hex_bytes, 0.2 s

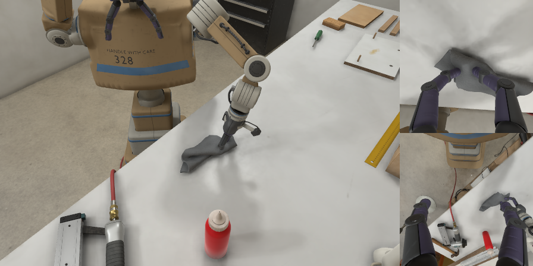R -188 365 740, 0 100 0, 100 0 8, 126, tips 0 -74 146, 0 74 147. L 84 694 618, -18 98 10, -48 0 -88, 20, tips 0 19 146, 0 -18 146. Camera 1569, 0 72 69, 100 0 0

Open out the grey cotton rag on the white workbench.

800800800800800800000800800800800800800805800815800800800E208007B67FC80083F80A
